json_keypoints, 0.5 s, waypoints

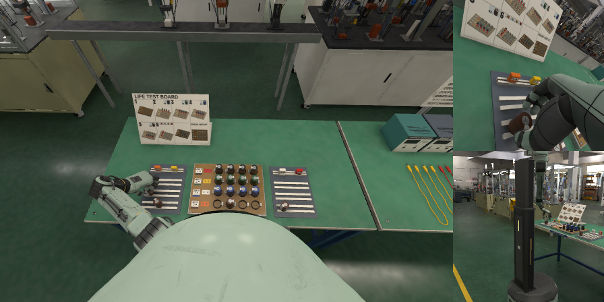R 514 389 71, 0 0 -100, 75 -66 0, 45, tips 19 24 149, 31 88 150, 8 88 149, -14 48 80. Base. Head 0 55. Camera 102 0 978, 57 0 -82, 0 -100 0
{"arm": {"points": [514.6, 388.8, 190.5, 489.8, 410.4, 70.6, 538.4, 367.2, 70.4], "thumb": [19.5, 23.9, 148.6], "index": [31.2, 87.9, 149.7], "middle": [8.1, 88.2, 149.4], "ring": [-13.5, 48.5, 79.7]}, "base": [0.0, 0.0, 0.000], "head": [0.000, 0.960]}

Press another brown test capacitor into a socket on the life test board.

{"arm": {"points": [515.6, 388.5, 175.4, 490.7, 410.3, 55.5, 539.6, 367.0, 55.2], "thumb": [19.5, 23.7, 148.7], "index": [31.2, 87.3, 149.7], "middle": [7.5, 87.7, 149.4], "ring": [-13.5, 48.5, 79.8]}}
